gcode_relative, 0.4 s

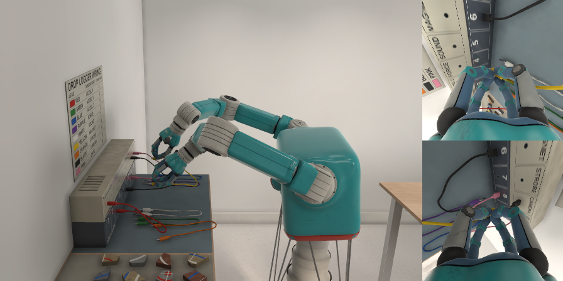R 616 -46 144, 59 2 -80, 57 -72 40, 0, tips 0 -11 121, 7 0 119, 0 3 118, -13 0 123. L 579 111 104, 73 20 -66, -26 -80 -54, 5, tips 0 12 120, 5 0 116, 0 -6 117, -13 0 121. Base. Camera 238 1364 650, 11 -95 -29, -99 -12 2

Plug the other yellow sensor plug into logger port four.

T1 G91 G1 X54.5 Y58.2 Z14.8 A-1.2 B-8.8 C6.9 S0.0
T1 M100 (thumb) 0.0 11.4 -12.1
T1 M100 (index) -14.2 0.0 -17.2
T1 M100 (middle) 0.0 -13.2 -17.2
T1 M100 (ring) 13.1 0.0 -20.1
T2 G91 G1 X35.7 Y43.5 Z16.3 A-0.5 B1.4 C-5.2 S0.0
